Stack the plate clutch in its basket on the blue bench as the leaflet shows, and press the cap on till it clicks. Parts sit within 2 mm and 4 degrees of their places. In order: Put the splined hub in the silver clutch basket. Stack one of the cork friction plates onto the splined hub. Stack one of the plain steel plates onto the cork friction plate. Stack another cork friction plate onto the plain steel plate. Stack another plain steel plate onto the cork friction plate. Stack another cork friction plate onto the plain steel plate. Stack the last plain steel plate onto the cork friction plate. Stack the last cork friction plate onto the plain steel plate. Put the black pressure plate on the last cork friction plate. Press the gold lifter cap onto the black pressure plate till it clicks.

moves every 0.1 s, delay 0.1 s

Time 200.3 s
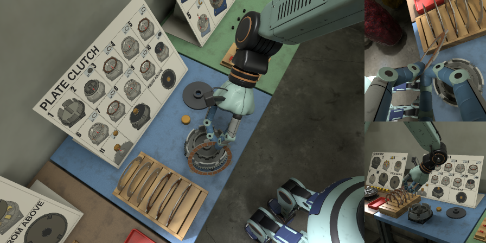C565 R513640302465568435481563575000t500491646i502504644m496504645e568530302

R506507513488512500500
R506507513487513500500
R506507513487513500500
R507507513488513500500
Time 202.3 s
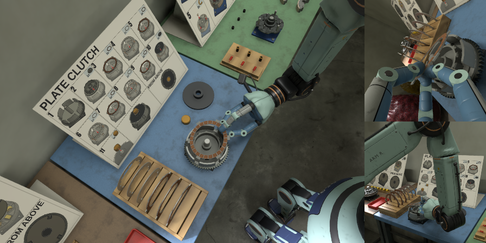C565 R519659317415519451517598509000t500491646i502504644m496503645e572561336

R499501500501499501500
R499503500502499502500
R499504499502499502500
R498504499502498502500
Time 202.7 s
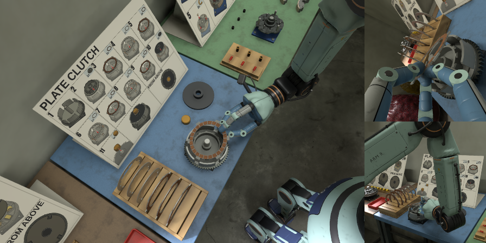C565 R519660317415519450515598511000t500491646i502504644m496503645e572563336

R498504499503498503500
R498504499503499503500
R499503500502499502500
hold
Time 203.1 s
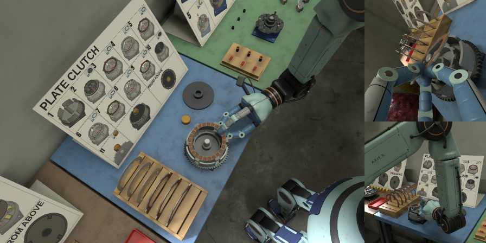C565 R518662317416518449512598515000t500491646i502504644m496503645e571564337

R500501500501500501500
hold
R500500499500500500500
hold
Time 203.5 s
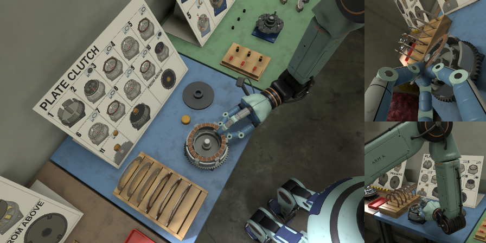C565 R518662317416517449510598516000t500491646i502504644m496503645e571565337

hold
hold
R500501500t500528480
R500502500
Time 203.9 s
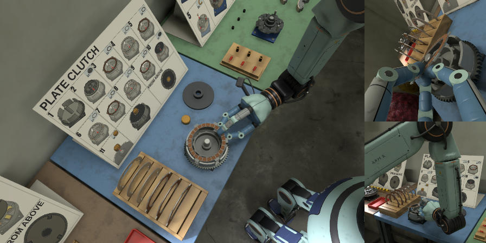C565 R518662317416517449510598516000t500491646i502504644m496503645e571565337

R500504500501499501500
R500505500
R499504500
R499503500501500501500
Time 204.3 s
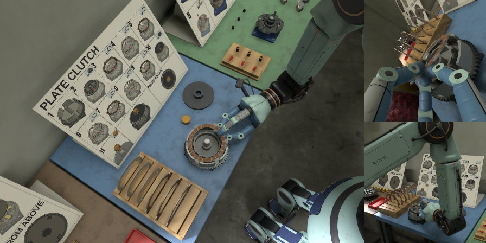C565 R518664317416517448509598517000t500491646i502504644m496503645e570567338

R500503500
hold
R500501500
hold
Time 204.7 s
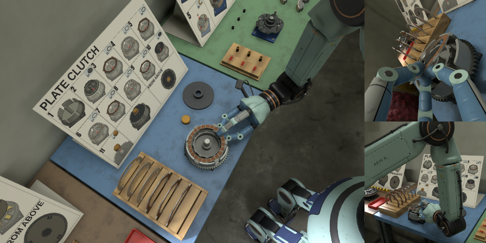C565 R518665317416517448508598518000t500491646i502504644m495503645e570568338

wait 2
Rt500515491i485490488m517490487
Rt500501500i499500500m501500500
Rt500498500i502501500m498501500
Rt500496500i504502500m497502500
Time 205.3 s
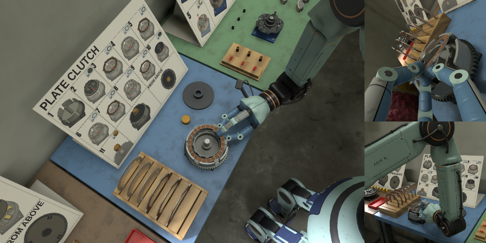C565 R518665317416517448508598518000t500490647i502505644m494504646e570568338

Rt500496499i504501500m497501499
hold
Rt500499500i502501501m498501500
Ri503500501
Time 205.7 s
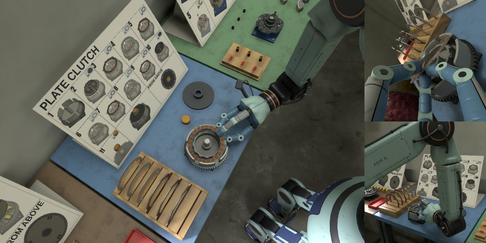C565 R518665317416517448508598518007t500485647i507507645m491505645e570568338

hold
Rm498502501
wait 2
R501500500m498502501
R502501501
R503501502
R504500503m499502500
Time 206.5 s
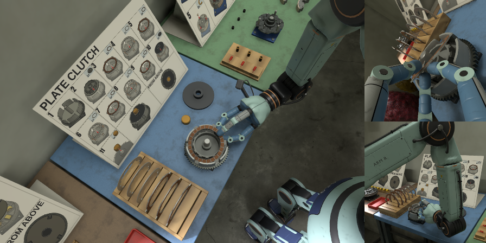C565 R518665317416517448508598518010t500485647i509507645m489506646e571568339

R504499503m500501500
R505500503i502501501
R505500503i503501501m499500500
R506500503
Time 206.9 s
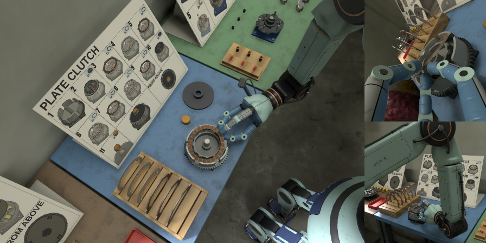C565 R520665318416517448508598518011t500485647i509507646m488508646e573568339

R506500503i502500501
R505500503i502500501
R504500503
R503500502i501500500
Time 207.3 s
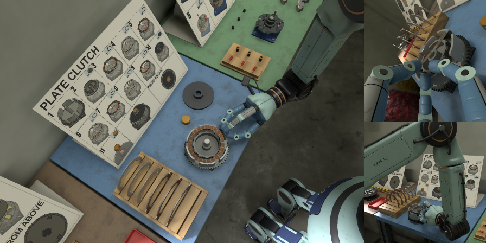C565 R523665319416517449508598518013t500485647i512507647m487508646e574568340

R503500502
hold
R501501501
hold
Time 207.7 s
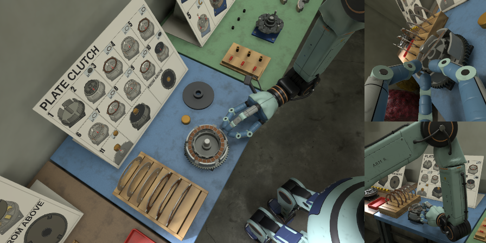C565 R524665320416517448508598518013t500485647i513507647m487508646e575568340

hold
hold
R500498500501500498500
R499496499501501496500
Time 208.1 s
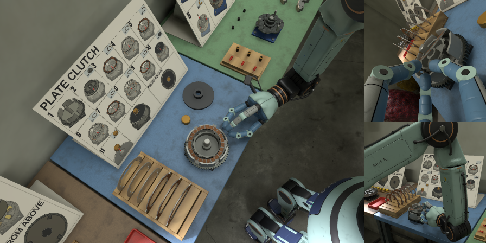C565 R524665320416518449510598519013t500485647i513507647m487508646e575568340

R498494499501502493500
R498493498502503490500
R498491497503503488500
R498491497503503488500
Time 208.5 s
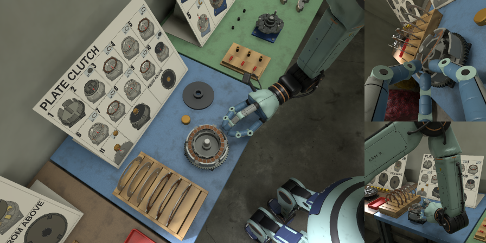C565 R523662319418531452524595520013t500485647i513507647m487508646e575557334

R496491497503503488500
R495492496503503488500
R492494495504502489500
R490496494504501491500
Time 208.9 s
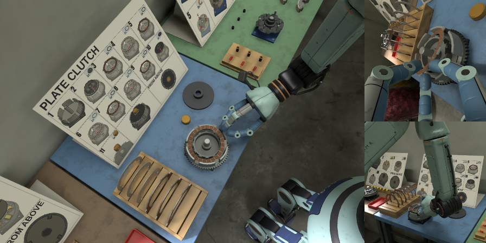C565 R521659318422547458541588523013t500485647i513507647m487508646e573546325

R491497494504500493500
R492497495504500494500
R494498496503500495500
R496499498502500497500
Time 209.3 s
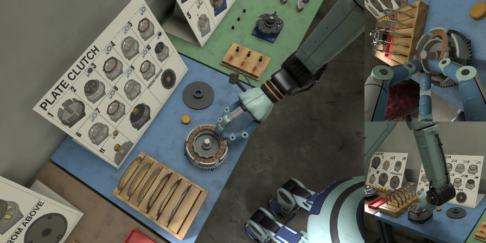C565 R517659316427556460549583527013t500485647i513507647m487508646e571540318

R497499499
R499500500
hold
hold
R500501500
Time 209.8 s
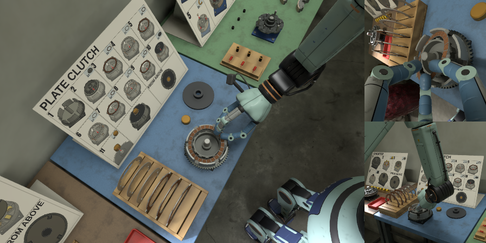C565 R517659316428557461550582528013t500485647i513507647m487508646e570539317

R500503500
R500505500
R500507501
R501508501
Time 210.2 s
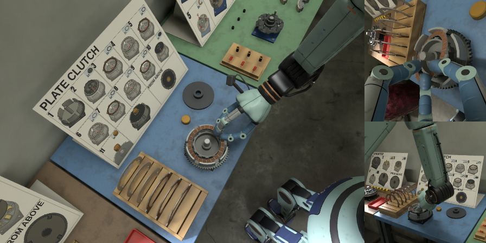C565 R517661316428557461550582528013t500485647i513507647m487508646e570541319

R501508500
R501507500
R501508501
R501507501
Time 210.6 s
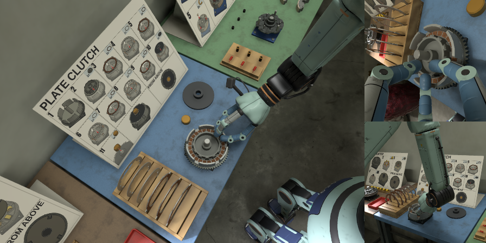C565 R517664316428557461550582528013t500485647i513507647m487508646e569544321

R501506501
R501504501
R501503501
hold
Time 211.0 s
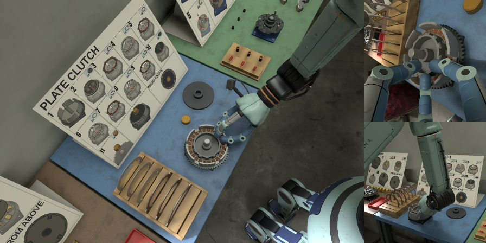C565 R518666316428557461550582528013t500485647i513507647m487508646e569546323

hold
hold
R500496500501497499500t500498500i501501500m498501500
R500491500503494499500
R499486500506491499500
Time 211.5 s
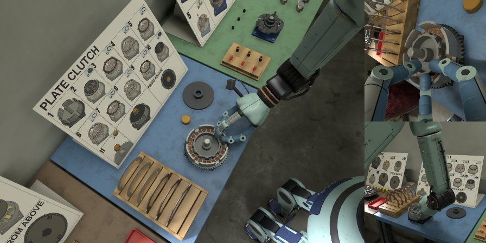C565 R518665317430558459549581530015t500485647i513508647m487508646e569544321

R498482500507489499500i501500500
R497479499508486499500
R495478497509484499500
R492480494509484499500
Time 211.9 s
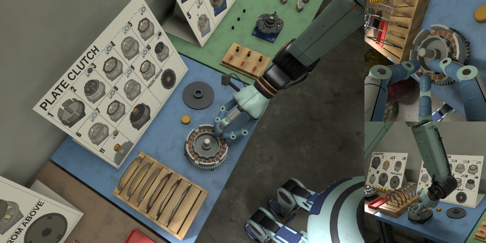C565 R517657316438564454544576548017t500484647i514508647m486509646e570536313

R489483492509484499500
R485487490509484499500
R481489488509484499500
R480491486509484499500
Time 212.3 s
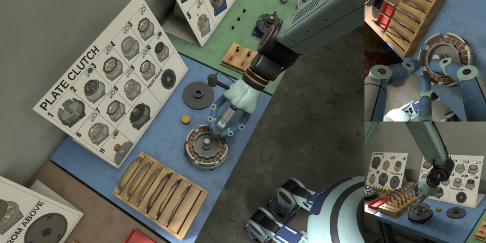C565 R512650312452572450531567567017t500484647i514508647m486509646e567531304

R479491486509484499500
R479491486509485499500
R479490485509485499500
R479491484509484499500
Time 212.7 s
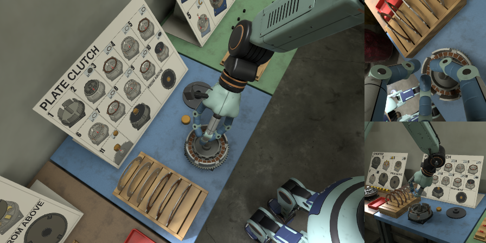C565 R503647306465580451515556581017t500484647i514508647m486509646e563529297

R479491484509484499500
R479491484509484499500
R479491484509484500500
R480493484509484500500
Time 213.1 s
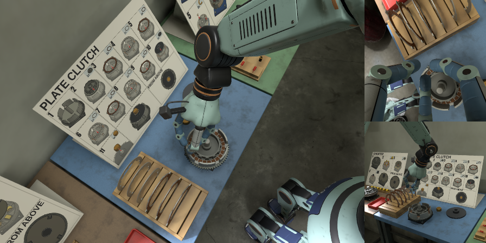C565 R494643300479587456495544590017t500483647i514508647m486509646e559529291

R481495485509485499500
R481497486509485499500
R481498487509484499500
R482500487509484499500
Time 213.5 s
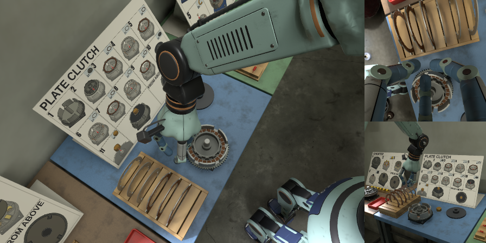C565 R485641294490593465473532591017t500483647i514508647m486509646e553530287

R482501486510485499500
R482501486510484499500
R481500486509484499500
R481501486509484499500
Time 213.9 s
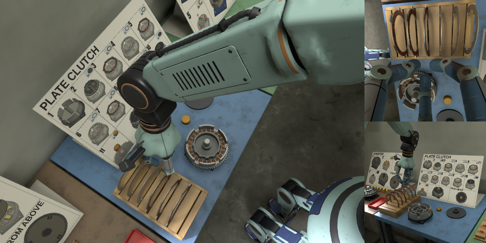C565 R477641289499597477452520586017t500483647i514508647m486509646e547533282

R481501486509485499500
R483502486509485500500
R484502486509484500500
R486505487510484499500
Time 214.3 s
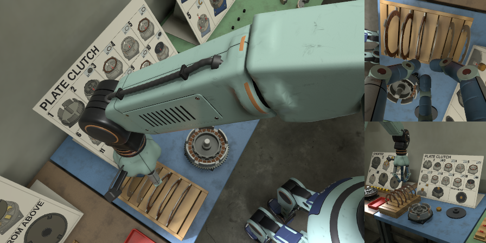C565 R469642284505600491433510574017t500483647i514508647m486509646e540537276

R488509490509485499500
R492511493508486499500
R496512496507489500500
R498511498505492500500
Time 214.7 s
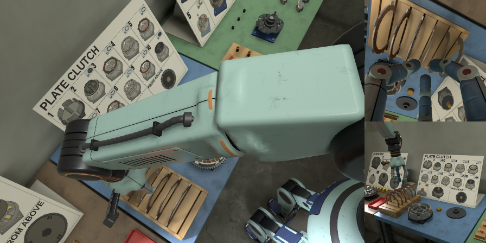C565 R465646280507600506419503558017t500483647i514508647m486509646e535540272

R500509498503494500500
R500505499502497500500
hold
hold
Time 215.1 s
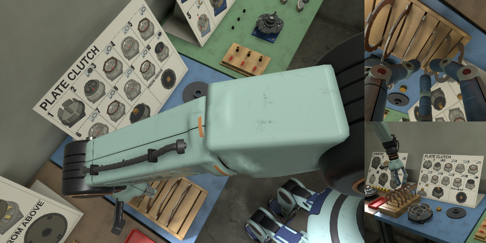C565 R464649280507599511415500552017t500483647i514508647m486509646e534541271

hold
R501503500
R501506501
R501509501
R501511501
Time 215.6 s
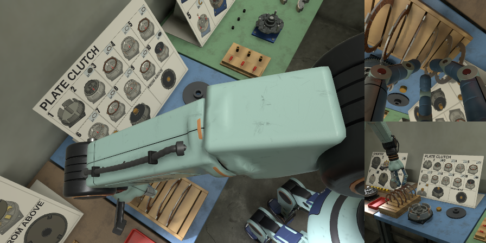C565 R465651280507599511415500553017t500483647i514508647m486509646e534542271

R500512502
R500511502
R501508501
R501506500
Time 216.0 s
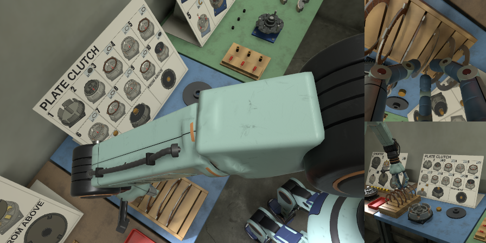C565 R465656281507599511415501553017t500483647i514508647m486509646e532544271

hold
hold
hold
Rt500505500i496498500m503498500
hold
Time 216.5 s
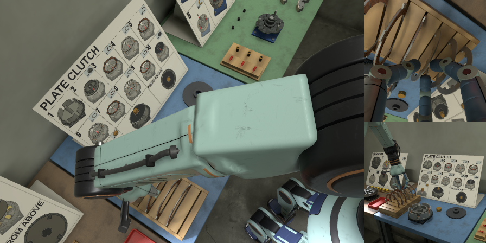C565 R465657281507599511415500553017t500484647i514508647m486509646e532544271

Rt500505500i495498500m504498500
Rt500505500i495497500m504498500
Rt500505500i495497500m504498500
Rt500506500i495497500m504497500
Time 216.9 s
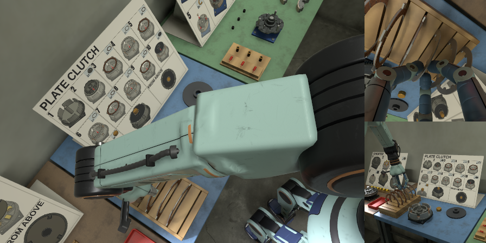C565 R465657281507599511415500553006t500490647i509506647m490506646e532544271

Rt500500499i500500499m504497500
Rm504497500
Rt500502498i499498498
Rt500515493i485490491m512492491
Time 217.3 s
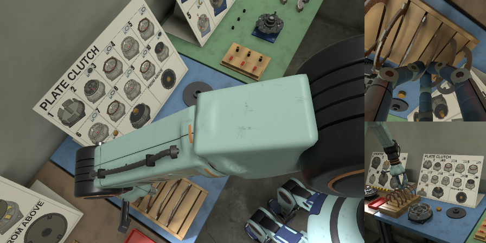C565 R465657281507599511415500553003t500489647i508506647m493505647e532544271

Rt500526485i472483479m524485479
Rt500531479i466479469m532481468
Ri467480468
Ri468480469
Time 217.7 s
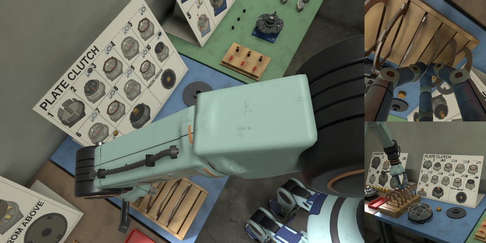C565 R465657281507599511415500553000t500493646i504504646m494505646e532544271

hold
Rt500528480
Rm530481470
R500497500
R500491500
R500482499
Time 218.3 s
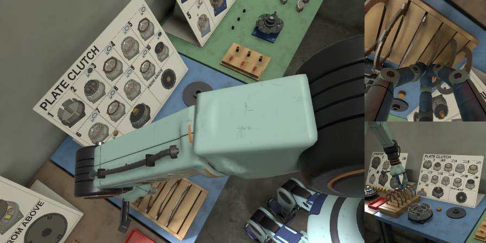C565 R465656281507599511415500553000t500493646i503504645m495504646e532543271

R500474500
R501470502
R503468505498502500500
R506471512495505500500
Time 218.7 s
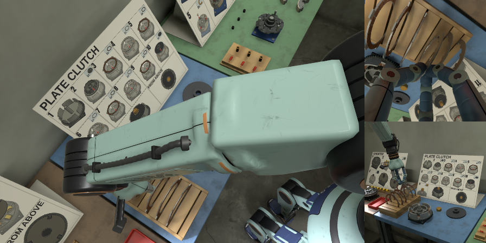C565 R465646281507599511415500553000t500493646i502504645m495504645e536540271

R510477520493508500500
R513483527490510500500
R516486531488512500500
R519487533487514500500
